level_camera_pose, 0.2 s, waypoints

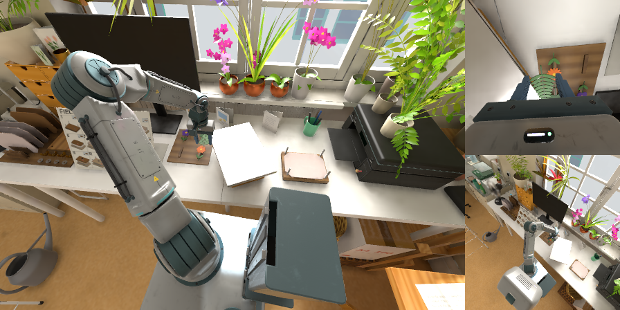R -135 638 566, -1 100 0, -99 -1 11, 53. Base. Head -80 53. Camera 774, 0 80 61, 100 0 0
R466659391499600500401499511053 B500500500 E500500

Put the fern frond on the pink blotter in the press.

R483657389500600500401500511047
